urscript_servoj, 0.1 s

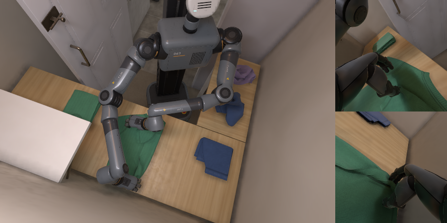R joints 46 54 -33 60 89 -71 -52, 661 -388 829, -6 -9 -99, 58 81 -10, 55, tips 17 11 123, 27 82 124, 6 83 124, -16 82 121. L joints 82 0 -77 76 99 -51 -35, 368 -315 864, -2 -5 -100, 46 89 -6, 55, tips 17 -11 124, 27 -82 125, 6 -82 125, -16 -83 121. Torso joints 606. Base. Camera 660 -272 1887, -31 13 -94, 18 98 8
servoj([0.8083, 0.9348, -0.5820, 1.0492, 1.5522, -1.2425, -0.9131]) # right
rq_move(110) # right
set_thumb([0.017, 0.011, 0.123]) # right
set_index([0.027, 0.082, 0.124]) # right
set_middle([0.006, 0.083, 0.124]) # right
set_ring([-0.016, 0.082, 0.121]) # right
servoj([1.4247, 0.0000, -1.3406, 1.3304, 1.7366, -0.8863, -0.6079]) # left
rq_move(110) # left
set_thumb([0.017, -0.011, 0.124]) # left
set_index([0.027, -0.082, 0.125]) # left
set_middle([0.006, -0.082, 0.125]) # left
set_ring([-0.016, -0.083, 0.121]) # left
set_torso([0.606])
set_base([0.000, 0.000, 0.0000])

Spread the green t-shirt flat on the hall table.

servoj([0.7943, 0.9490, -0.5726, 1.0577, 1.5592, -1.2466, -0.9219]) # right
rq_move(111) # right
set_thumb([0.017, 0.012, 0.123]) # right
set_middle([0.006, 0.082, 0.124]) # right
servoj([1.4351, 0.0045, -1.3414, 1.3389, 1.7324, -0.8935, -0.5953]) # left
set_index([0.027, -0.083, 0.125]) # left
set_middle([0.006, -0.083, 0.125]) # left
